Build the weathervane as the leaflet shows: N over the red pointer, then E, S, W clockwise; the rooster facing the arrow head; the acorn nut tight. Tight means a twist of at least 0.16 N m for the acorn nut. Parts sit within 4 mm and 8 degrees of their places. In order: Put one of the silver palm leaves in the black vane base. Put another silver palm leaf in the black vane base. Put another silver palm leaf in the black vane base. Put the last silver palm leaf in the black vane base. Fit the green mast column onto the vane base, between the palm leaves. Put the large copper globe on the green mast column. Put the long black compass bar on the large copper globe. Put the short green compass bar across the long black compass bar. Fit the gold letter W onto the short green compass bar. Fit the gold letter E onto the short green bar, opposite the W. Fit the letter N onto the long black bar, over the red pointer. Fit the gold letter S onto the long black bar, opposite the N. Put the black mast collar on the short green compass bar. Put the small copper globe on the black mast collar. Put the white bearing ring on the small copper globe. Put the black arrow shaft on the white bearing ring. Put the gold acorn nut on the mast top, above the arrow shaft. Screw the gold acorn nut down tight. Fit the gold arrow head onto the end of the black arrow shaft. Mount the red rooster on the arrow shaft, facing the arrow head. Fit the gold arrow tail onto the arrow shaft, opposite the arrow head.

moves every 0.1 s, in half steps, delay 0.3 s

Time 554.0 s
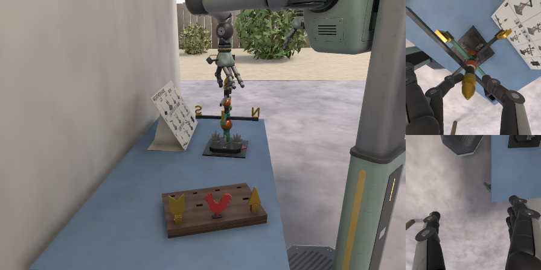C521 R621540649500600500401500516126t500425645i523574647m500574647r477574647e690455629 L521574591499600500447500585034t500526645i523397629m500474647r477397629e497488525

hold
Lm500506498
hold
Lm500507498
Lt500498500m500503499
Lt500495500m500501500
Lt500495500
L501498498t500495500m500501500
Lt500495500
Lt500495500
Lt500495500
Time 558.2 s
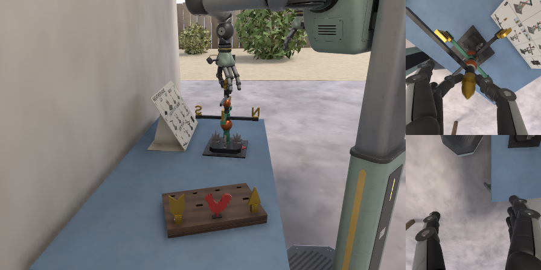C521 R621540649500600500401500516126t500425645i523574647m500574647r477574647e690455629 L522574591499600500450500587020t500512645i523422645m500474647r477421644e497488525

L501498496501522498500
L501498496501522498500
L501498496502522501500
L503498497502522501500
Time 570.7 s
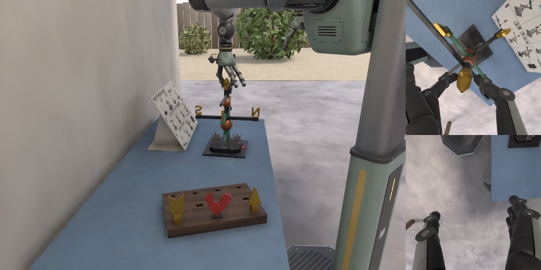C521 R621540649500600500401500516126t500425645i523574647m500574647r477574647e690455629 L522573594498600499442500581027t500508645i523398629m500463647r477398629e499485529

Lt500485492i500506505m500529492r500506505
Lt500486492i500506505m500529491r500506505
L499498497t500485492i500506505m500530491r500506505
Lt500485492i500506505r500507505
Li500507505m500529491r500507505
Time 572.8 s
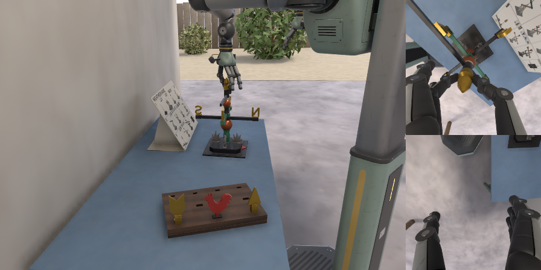C521 R621540649500600500401500516126t500425645i523574647m500574647r477574647e690455629 L523574594498600499442500581020t500505643i523423645m500467646r477422645e499485529

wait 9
L499498496500504500500
L499498496500514500500
L499498496502520501500
L499498496502522501500
L497498495500522500500
L497498495500522500500
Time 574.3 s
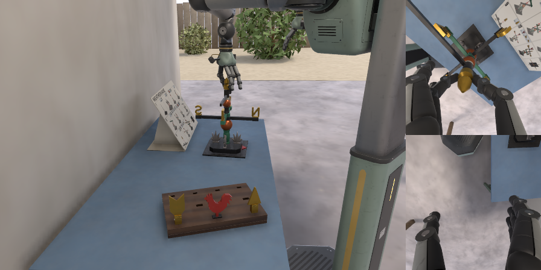C521 R621540649500600500401500516126t500425645i523574647m500574647r477574647e690455628 L523574594498600499447500585020t500505643i523423645m500467646r477422645e499485529

L497498497500492500500
hold
L497498495
hold
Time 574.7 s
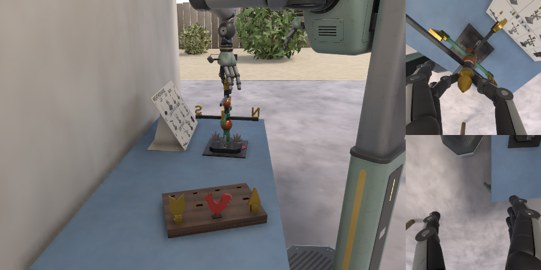C521 R621540649500600500401500516126t500425645i523574647m500574647r477574647e690455629 L524574594499600499458500591020t500505643i523423645m500467646r477422645e499484529

hold
Lt500492497m500515497
Lt500501500m500501500
Lm500499500
hold
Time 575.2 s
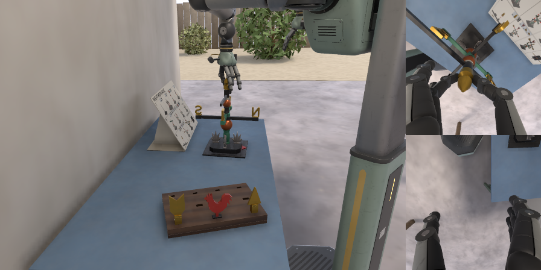C521 R621540649500600500401500516126t500425645i523574647m500574647r477574647e690455629 L523574594499600499452500588022t500506644i523423645m500467647r477422645e499485529

Lt500500499m500500499
Lt500501500i500498499m500499500r500498499
Lt500506500i500497499m500496500r500497499
Lt500516500i500486493m500492500r500487493
Lt500523501i500483491m500489500r500483490
Lt500522501i500484490m500493500r500483489
Lt500516501i500489492m500498500
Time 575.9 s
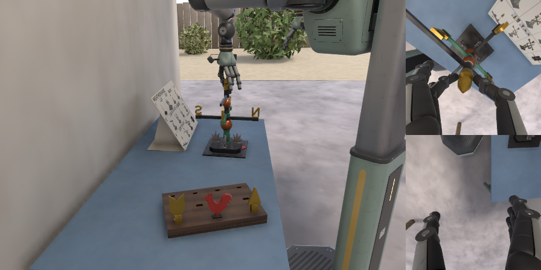C521 R621540649500600500401500516126t500425645i523574647m500574647r477574647e690455629 L523574594499600499452500588033t500512644i523418643m500462647r477418643e499484529

Li500495496m500501500r500494495
Li500496497m500502500r500496496
Li500496496m500503500r500496496
Lm500503500
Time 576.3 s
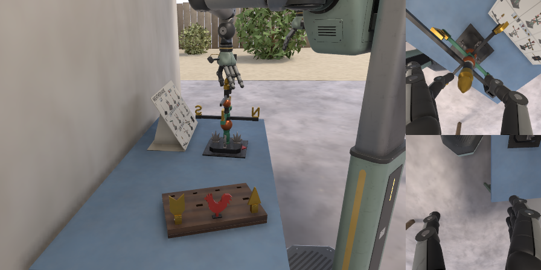C521 R621540649500600500401500516126t500425645i523574647m500574647r477574647e690455629 L523574594499600499452500588060t500533645i523401633m500455647r477402633e499484529

Li500496496m500503500
Li500496496m500503500
Li500496496m500503500
Lm500503500
Lm500503500
Lm500504500
hold
Lm500504500
Lt500501500m500502500
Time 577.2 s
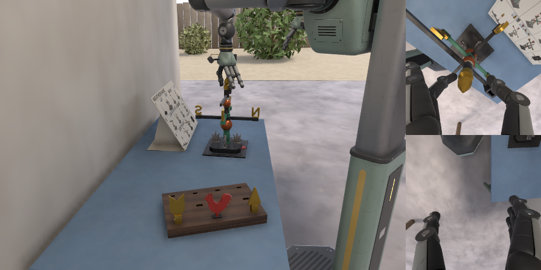C521 R621540649500600500401500516126t500425645i523574647m500574647r477574647e690455629 L523574594499600499453500588054t500535645i523401632m500464647r477402633e499484529

L500500494e499492502
L500500492t500498500i500496497m500503500e498486499
L504498489503500499500t500492499i500498498m500512498r500497498e495488494
L505496485t500485497i500501501m500521495r500501500e494490492
L505498483t500499500i500498498m500501500r500496496e495488494
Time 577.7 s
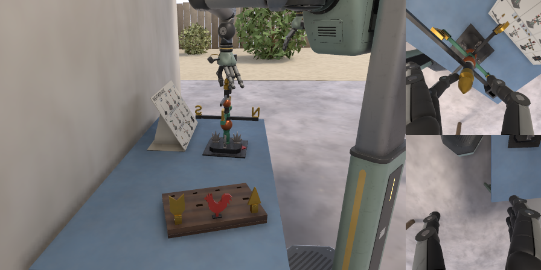C521 R621540649500600500401500516126t500425645i523574647m500574647r477574647e690456628 L523574593499600499453500588052t500535645i523401632m500466647r477402633e499483528

L504502487501500498500t500500501m500500501e495490494
L500498492m500495502e499486497
L500500492i500497497e500492500
Lm500499500
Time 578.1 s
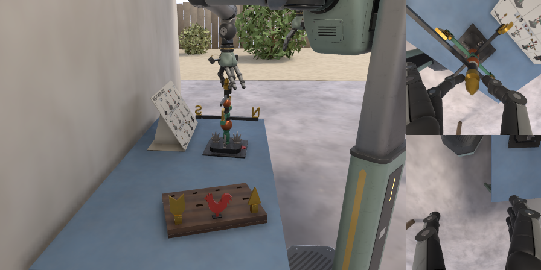C521 R621539649500600500401500516126t500425645i523574647m500574647r477574647e690455629 L524574591500600500453500588037t500528644i523400631m500474646r477399630e497480526

L501500496
hold
hold
Lt500496500i500498498m500503500
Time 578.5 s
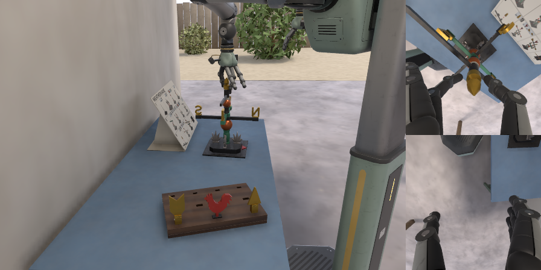C521 R621540649500600500401500516126t500425645i523574647m500574647r477574647e690455629 L524574590500600500453500588040t500529645i523400631m500472646r477398629e497479526

Lt500495500m500504500
Lt500495500m500504500
Lt500495500i500497497m500504500
Lt500495500m500504500
Lt500495500m500504500
Lt500500499m500504500
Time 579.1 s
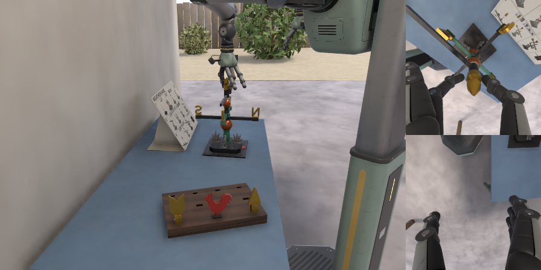C521 R621540649500600500401500516126t500425645i523574647m500574647r477574647e690455629 L524574590500600500453500588030t500524645i523401632m500476646r477398629e497479526

Lt500501499m500504500
Lt500496499m500503499
Lt500489497i500499499m500512496r500503503
Lt500482494i500502502m500521491r500505505
Lt500481493i500505504m500524490r500506505
Li500506504r500506505
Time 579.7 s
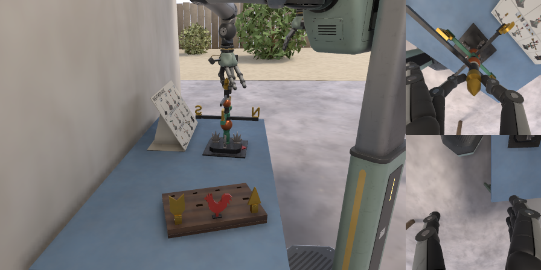C521 R621540649500600500401500516126t500425645i523574647m500574647r477574647e690455629 L524574590500600500453500588025t500523645i523401632m500480646r477398629e497479526

Li500506504r500506505
Li500506504r500507505
Li500507504r500507505
Li500507504
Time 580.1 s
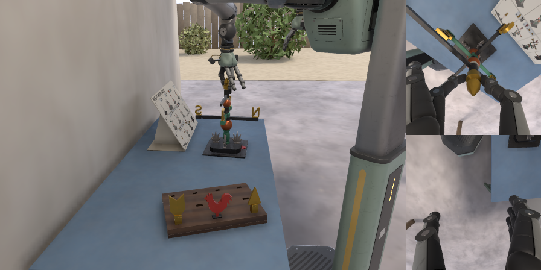C521 R621540649500600500401500516126t500425645i523574647m500574647r477574647e690455629 L524574591500600500453500588022t500520645i523407637m500481646r477404635e497479526

Li500506503r500505503
L501498496502502501500i500506503e503492503
L501498496502504501500e503486503
L499498496500504500500i500505502r500503502e503486503
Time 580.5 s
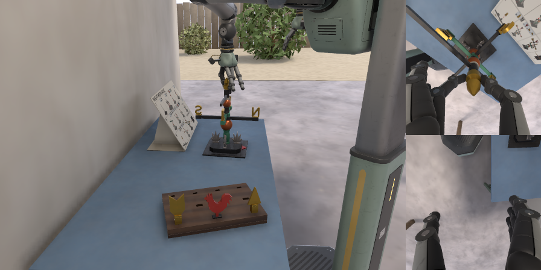C521 R621540649500600500401500516126t500425645i523574647m500574647r477574647e690455629 L524574591500600500453500588022t500520645i523415642m500481646r477411640e497479526

L499498496500504500500e506486506
L499498496500504500500e506486506
L501498496500504500500t500485495m500520492r500500499e505488506
Lt500484494m500522491r500499499e506488506
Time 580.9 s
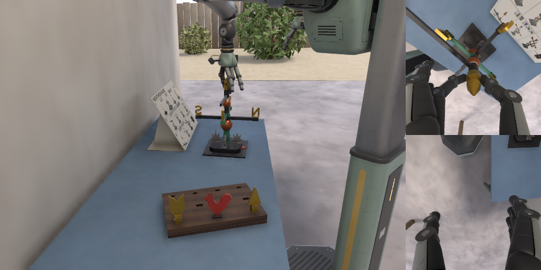C521 R621540649500600500401500516126t500425645i523574647m500574647r477574647e690455628 L524574590500600501455499589022t500520645i523421644m500481646r477415642e498475527

L501498496500504500500t500485495m500520492r500500499
Lt500487495m500518493r500504502
L501498496500504500500t500492498i500501501m500510497r500505502
L501498496500504500500t500490497m500512496r500505502
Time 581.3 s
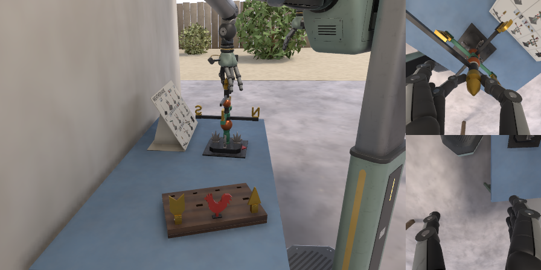C521 R621540649500600500401500516126t500425645i523574647m500574647r477574647e690456628 L524574590500600500457500590022t500520645i523422645m500481646r477416642e499473527

L501498496500504500500t500492498m500510497
L501498496502504501500t500490497m500513496r500502501
L501498496502504501500t500488496i500499499m500515494
L501498496501504498500t500490496m500513495
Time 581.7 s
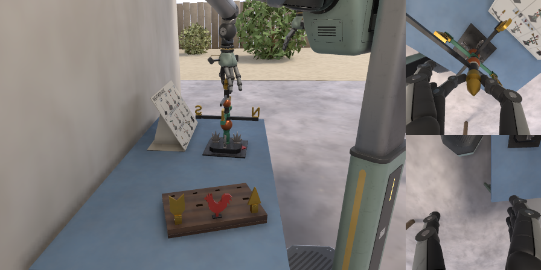C521 R621540649500600500401500516126t500425645i523574647m500574647r477574647e690455628 L524574590500600500460500592022t500521645i523423646m500481646r477421645e499473527

L501498496501506498500t500488496m500515494
Lt500486495m500517493
L501498496500504500500t500485495m500520492
L501498496500504500500t500483494m500522491
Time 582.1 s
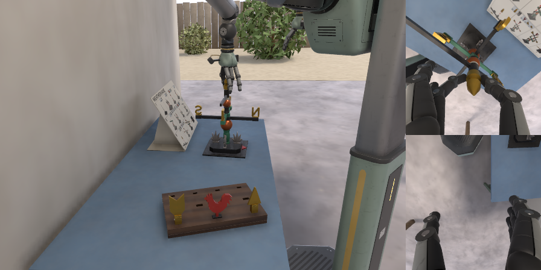C521 R621540649500600500401500516126t500425645i523574647m500574647r477574647e690455628 L525574590500600501463499593022t500521645i523423645m500481646r477423645e499473527

L501498496500504500500t500483493m500523490
L499498496500504500500
L499498496500506500500
hold
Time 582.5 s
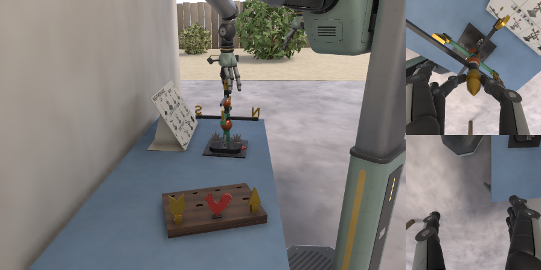C521 R621540649500600500401500516126t500425645i523574647m500574647r477574647e690455628 L525574591500600501466499594021t500520645i523422645m500481646r477423645e499472527

L501498496499504502500
hold
hold
hold
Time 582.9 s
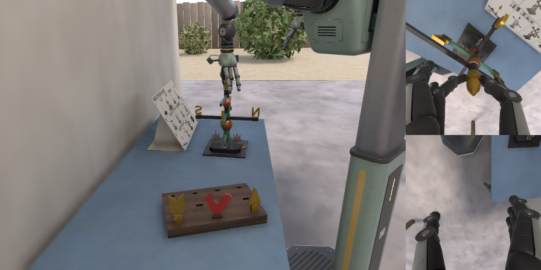C521 R621540649500600500401500516126t500425645i523574647m500574647r477574647e690455628 L524574591500600500468500595021t500520645i523422645m500481646r477423645e499472527

L499498496501502498500
hold
L500498494502504501500
hold
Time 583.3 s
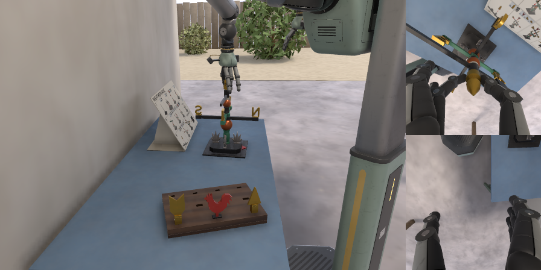C521 R621540649500600500401500516126t500425645i523574647m500574647r477574647e690455628 L525574591500600500469500595021t500520645i523422645m500481646r477423645e499472527

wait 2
L499498496500502500500
hold
L499498496500502500500
hold
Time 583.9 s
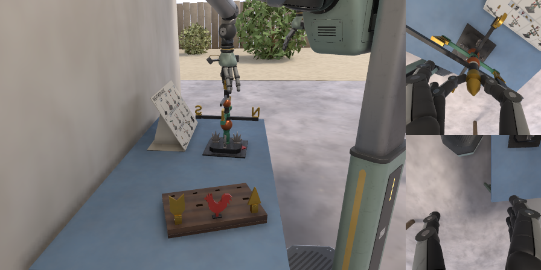C521 R621540649500600500401500516126t500425645i523574647m500574647r477574647e690455628 L524574590500600501471499596021t500520645i523422645m500482646r477423645e499472527

L501498496500502500500
hold
L499498496500504500500
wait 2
L499498496500504500500
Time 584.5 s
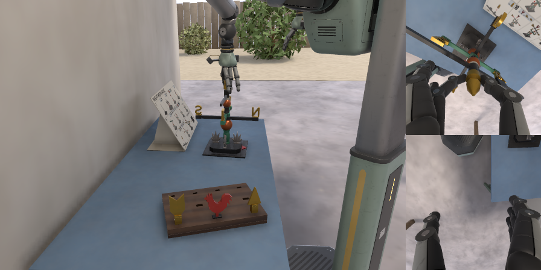C521 R621540649500600500401500516126t500425645i523574647m500574647r477574647e690455628 L524574591500600500472500596021t500520645i523422645m500481646r477423645e499472527

L499498496500506500500
hold
L501498496502504501500
L501498496502506501500
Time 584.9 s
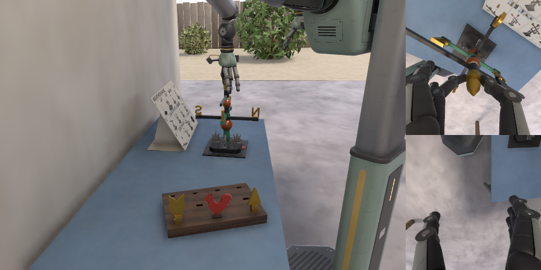C521 R621540649500600500401500516126t500425645i523574647m500574647r477574647e690455628 L524574590500600500474500597021t500520645i523422645m500481646r477423645e499472527

hold
L501498496500504500500
hold
hold
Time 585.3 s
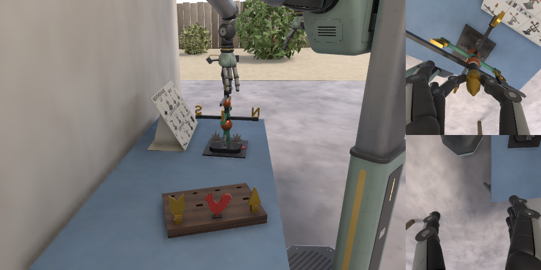C521 R621540649500600500401500516126t500425645i523574647m500574647r477574647e690455628 L524574590500600501477499597021t500520645i523422645m500481646r477423645e499472527

L499498496500502500500
hold
hold
L501498496500504500500
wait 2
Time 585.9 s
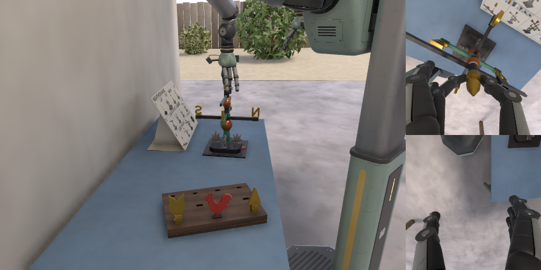C521 R621540649500600500401500516126t500425645i523574647m500574647r477574647e690455628 L524574590500600500478500598021t500520645i523422645m500481646r477423645e499472527

hold
L501498496500500500500
hold
hold
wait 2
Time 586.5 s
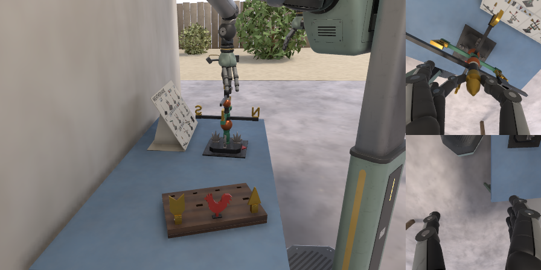C521 R621540649500600500401500516126t500425645i523574647m500574647r477574647e690455628 L524574591500600500479500598021t500520645i523422645m500481646r477423645e499472528

hold
L501498496500504500500
L501498496500506500500
hold
L501498496502504501500
hold
L499498497500506500500
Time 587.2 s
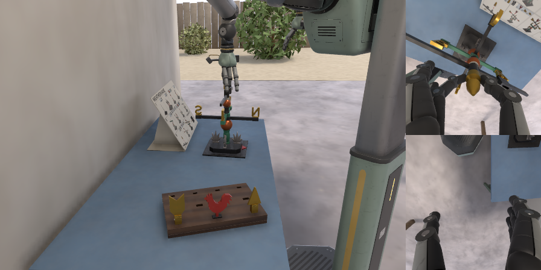C521 R621540649500600500401500516126t500425645i523574647m500574647r477574647e690455628 L524574591500600500481500598021t500520645i523422645m500481646r477423645e499472528

hold
L499498496500504500500
L499498496500504500500
L499498496500504500500
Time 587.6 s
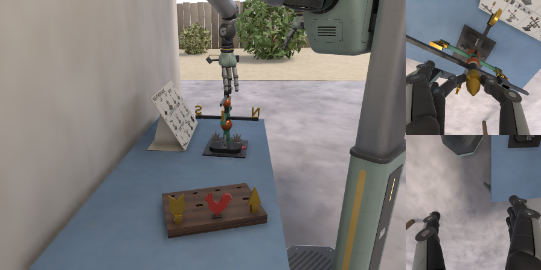C521 R621540649500600500401500516126t500425645i523574647m500574647r477574647e690455628 L524574591500600500483500599021t500520645i523422645m500481646r477423645e499471528

L499498496500506500500
hold
L499498496502504501500
L499498496502504501500
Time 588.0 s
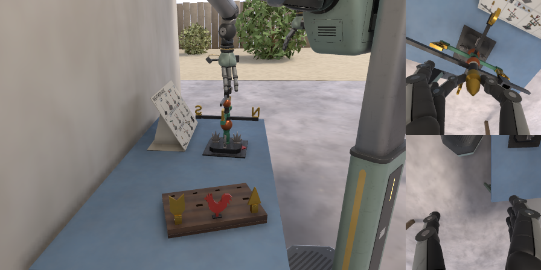C521 R621540649500600500401500516126t500425645i523574647m500574647r477574647e690455628 L524574591500600500485500599021t500520645i523422645m500481646r477423645e499471528

L501498496500506500500
hold
hold
Lt500488496m500518493
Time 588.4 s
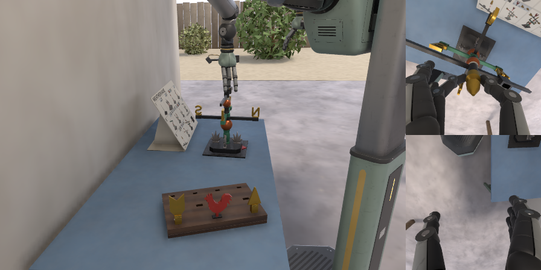C521 R621540649500600500401500516126t500425645i523574647m500574647r477574647e690455628 L524574591500600500488500599021t500520645i523422645m500481646r477423645e499471528

Lt500496499m500507498
Lt500501500m500499500
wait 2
Lt500500499m500499500
Lt500503500m500497500
Lt500508500i500492496m500493500r500492496
Lt500511500i500486493m500491500r500486492
L499498497t500508500i500486492m500494500r500486492
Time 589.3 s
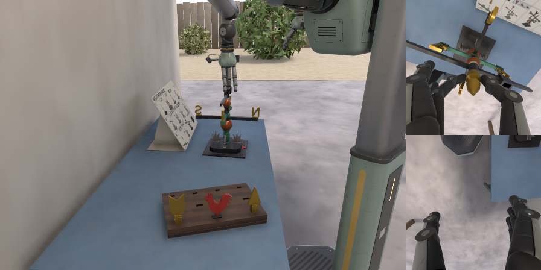C521 R621540649500600500401500516126t500425645i523574647m500574647r477574647e690455628 L524574590500600500489500599027t500523645i523422645m500478646r477423645e499471528

Lt500504500i500487491r500487491
Li500488491m500499500r500489492
Lr500491494
hold
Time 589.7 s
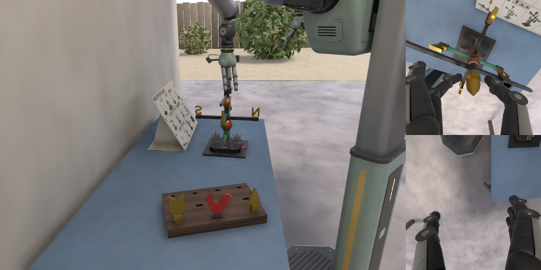C521 R621540649500600500401500516126t500425645i523574647m500574647r477574647e690455628 L524574591500600500489500599043t500532645i523407637m500471646r477408637e500471528

Li500498498r500496497
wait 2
L499490496500498500500
L499480496500494500500
L499462496500490500500
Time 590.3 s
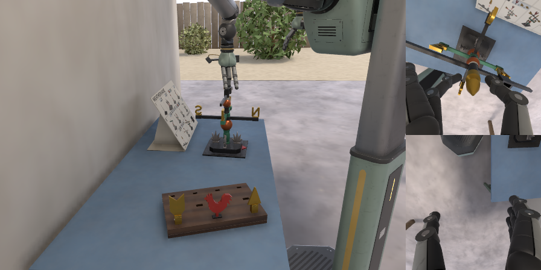C521 R621540649500600500401500516126t500425645i523574647m500574647r477574647e690455629 L524574591500600500489500599044t500532645i523398630m500471646r477397629e500471528

L498446493500484500500
L493440487502478501500e497464482
L490448478501470498500e497456476
L483470466501466498500e488472471
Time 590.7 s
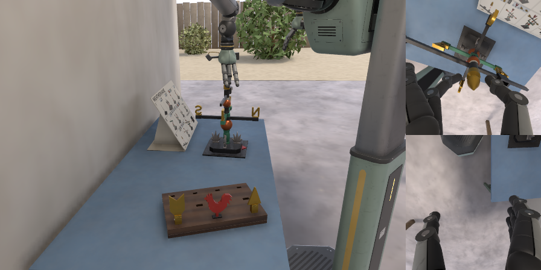C521 R621540649500600500401500516126t500425645i523574647m500574647r477574647e690455629 L524568590500600500484500599044t500532645i523398629m500471646r477397629e499467526

L480494456500466500500
L478506449500466500500
L478510449500466500500
L479508452500466500500
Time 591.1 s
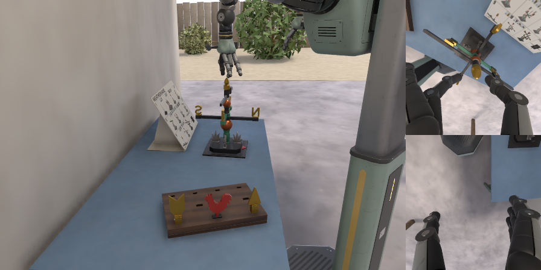C521 R621539649500600500401500516126t500425645i523574647m500574647r477574647e690455629 L522559585500600501462499592044t500532645i523398629m500470646r477397629e496461519

L480508450498466499500
L481510448500466500500
L481512448500466500500
L478510449500466500500
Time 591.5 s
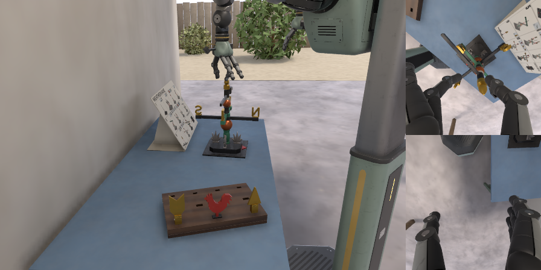C521 R621540649500600500401500516126t500425645i523574647m500574647r477574647e690455629 L517562575500600501439499579044t500532645i523398629m500470646r477397629e490464509

L477508451500466500500
L479510452500466500500
L482512450500466500500e488508457
L482512448501466498500
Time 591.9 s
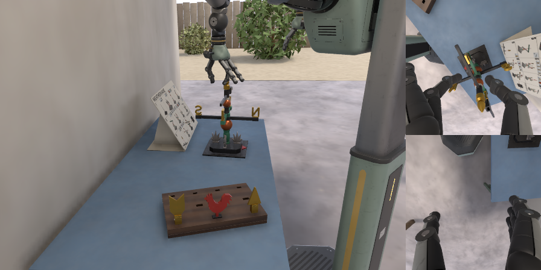C521 R621540649500600500401500516126t500425645i523574647m500574647r477574647e690455629 L513564565500600501422499563044t500532645i523398629m500470646r477397629e487466501

L482510448501466498500
L486514445500466500500
L488518444500466500500
L493520441501466498500
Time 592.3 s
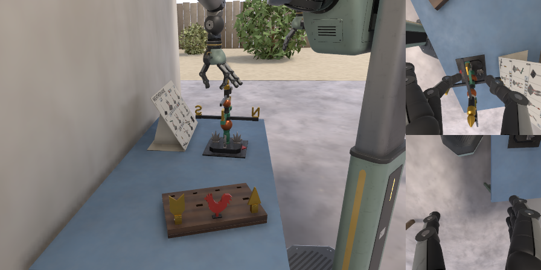C521 R621540649500600500401500516126t500425645i523574647m500574647r477574647e690455629 L508567554500600501407500537044t500532645i523398629m500470646r477397629e483469487

L497522441501466498500
L500526439503466499500
L503528438503466499500
L507530437503466499500
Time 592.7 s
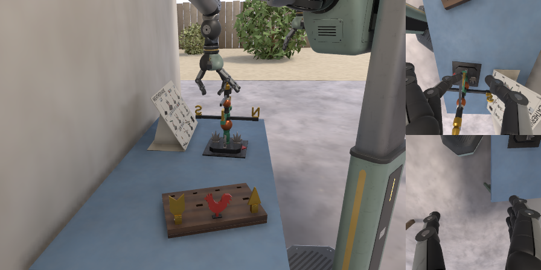C521 R621540649500600500401500516126t500425645i523574647m500574647r477574647e690455629 L506571542501600502401501512044t500532645i523398629m500470646r477397629e482474474

L509530436504466501500
L509530436504466501500
L510530434503466499500
L509530436503466499500
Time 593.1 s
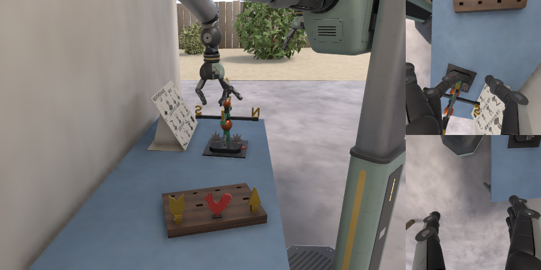C521 R621539649500600500401500516126t500425645i523574647m500574647r477574647e690455629 L506578529501600504401501486044t500532645i523398629m500470646r477397629e483479460

L509530436504466501500
L509532436504466501500
L509532436504466501500
L512534435504466501500
